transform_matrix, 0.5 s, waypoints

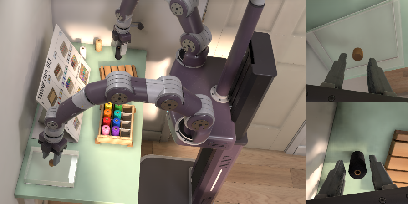R 366 -387 61, 1 0 -100, -51 86 -1, 46. L 574 269 84, 9 14 -99, -87 49 -1, 40. Base. Camera 335 1106 1522, -7 -63 -77, -99 -4 13
right matrix: -0.859 -0.512 0.006 0.366 -0.512 0.859 -0.004 -0.387 -0.003 -0.006 -1.000 0.061; gripper: 0.046
left matrix: -0.481 -0.873 0.086 0.574 -0.862 0.488 0.136 0.269 -0.161 -0.009 -0.987 0.084; gripper: 0.040
base: 0.000 0.000 0.000

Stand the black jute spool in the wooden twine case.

right matrix: -0.859 -0.512 0.006 0.366 -0.512 0.859 -0.004 -0.386 -0.003 -0.006 -1.000 0.072; gripper: 0.001
left matrix: -0.481 -0.873 0.086 0.574 -0.862 0.488 0.135 0.269 -0.160 -0.009 -0.987 0.084
base: 0.000 0.000 0.001
